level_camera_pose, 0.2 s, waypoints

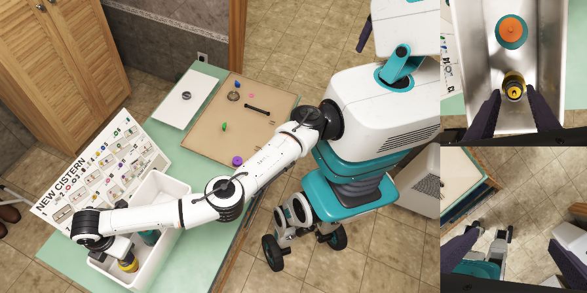R 557 670 884, 0 100 0, 96 0 30, 128. L -287 874 205, 0 100 0, 93 0 -36, 47. Base. Camera 1849, 0 83 55, 100 0 0
R639667471500600500596500530128 L428719301500600500593500464047 B500500500

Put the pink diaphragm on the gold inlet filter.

L431714306500600500593500464047
